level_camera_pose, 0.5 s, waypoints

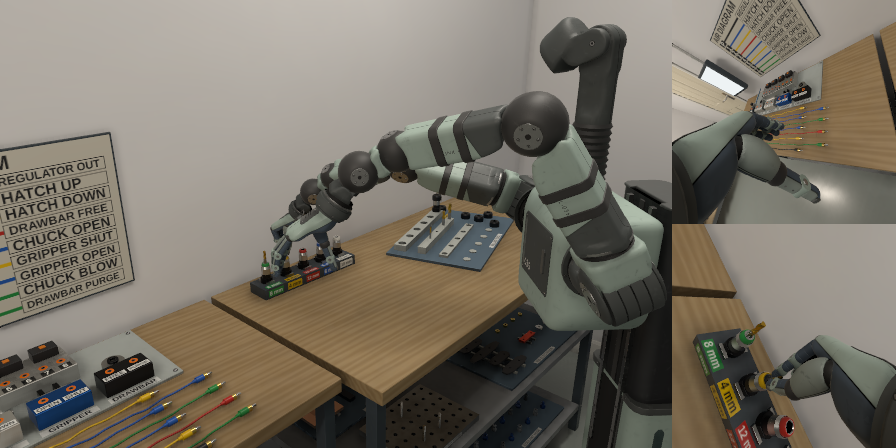R -163 614 1458, 1 100 0, -91 1 42, 0, tips 12 27 105, 14 42 105, 5 37 59, -8 35 52. L -65 423 926, 0 100 0, 100 0 0, 81, tips 13 10 103, 18 -89 104, 3 -89 105, -11 -90 102. Base. Camera 1579, -1 35 94, 100 3 0
R459654614501600500409501542000t500500500i500500500m500500500r500500500 L484606481500600500600500500081t500500500i500500500m500500500r500500500 B500500500

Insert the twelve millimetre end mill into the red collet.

R459654614501600500409501542013t500494499i498514500m500500502r500499503
